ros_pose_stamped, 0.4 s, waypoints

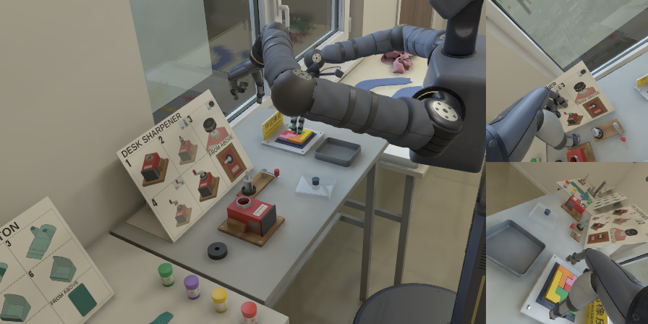R 522 -210 928, 0 0 -100, 14 99 0, 96, tips 15 -10 123, 24 103 125, 6 104 125, -10 40 66, -21 39 59. L 580 101 1174, 0 0 -100, -100 4 0, 39, tips 15 -10 125, 15 -83 126, 6 -44 74, -10 -40 66, -21 -40 59. Base. Camera -20 1270 1832, 40 -73 -55, -90 -43 -8
right_pose: {position: {x: 0.5224, y: -0.2101, z: 0.9280}, orientation: {x: 0.070, y: 0.998, z: 0.001, w: 0.001}}
right_gripper: {position: 0.0960}
right_thumb: {thumb_x: 0.0147, thumb_y: -0.0103, thumb_z: 0.1234}
right_index: {index_x: 0.0237, index_y: 0.1027, index_z: 0.1253}
right_middle: {middle_x: 0.0059, middle_y: 0.1040, middle_z: 0.1250}
right_ring: {ring_x: -0.0100, ring_y: 0.0403, ring_z: 0.0659}
right_little: {little_x: -0.0211, little_y: 0.0392, little_z: 0.0593}
left_pose: {position: {x: 0.5804, y: 0.1013, z: 1.1739}, orientation: {x: 0.692, y: -0.722, z: -0.001, w: 0.000}}
left_gripper: {position: 0.0386}
left_thumb: {thumb_x: 0.0153, thumb_y: -0.0098, thumb_z: 0.1246}
left_index: {index_x: 0.0152, index_y: -0.0828, index_z: 0.1256}
left_middle: {middle_x: 0.0062, middle_y: -0.0438, middle_z: 0.0740}
left_ring: {ring_x: -0.0102, ring_y: -0.0404, ring_z: 0.0658}
left_little: {little_x: -0.0212, little_y: -0.0395, little_z: 0.0593}
base: {forward: 0.0000, left: 0.0000, turn_left: 0.000}

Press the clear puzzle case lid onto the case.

right_pose: {position: {x: 0.5000, y: -0.1667, z: 0.9480}, orientation: {x: 0.183, y: 0.983, z: 0.000, w: 0.001}}
right_gripper: {position: 0.0567}
right_thumb: {thumb_x: 0.0147, thumb_y: 0.0147, thumb_z: 0.1242}
right_index: {index_x: 0.0236, index_y: 0.0841, index_z: 0.1251}
right_middle: {middle_x: 0.0059, middle_y: 0.0817, middle_z: 0.1250}
right_ring: {ring_x: -0.0101, ring_y: 0.0402, ring_z: 0.0660}
right_little: {little_x: -0.0214, little_y: 0.0392, little_z: 0.0587}
left_pose: {position: {x: 0.5804, y: 0.1015, z: 1.1739}, orientation: {x: 0.691, y: -0.723, z: -0.002, w: 0.000}}
left_gripper: {position: 0.0383}
left_thumb: {thumb_x: 0.0153, thumb_y: -0.0097, thumb_z: 0.1246}
left_index: {index_x: 0.0153, index_y: -0.0821, index_z: 0.1256}
left_middle: {middle_x: 0.0062, middle_y: -0.0436, middle_z: 0.0735}
left_ring: {ring_x: -0.0104, ring_y: -0.0408, ring_z: 0.0651}
left_little: {little_x: -0.0208, little_y: -0.0395, little_z: 0.0594}
